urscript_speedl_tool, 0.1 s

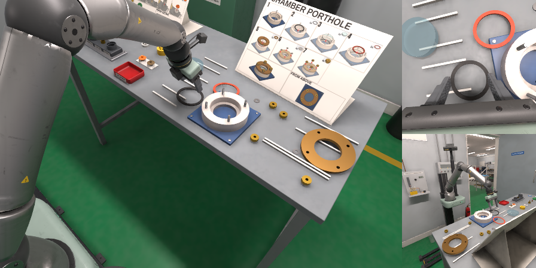R -22 553 705, 22 93 30, 69 7 -72, 70. Base. Camera 621, 2 76 65, 100 -2 0

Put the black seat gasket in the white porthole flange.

speedl(in_tool([-0.026, -0.001, 0.083, -0.01, 0.01, 0.02]), a=5)
rq_move(139)
set_base([0.000, 0.000, 0.00])
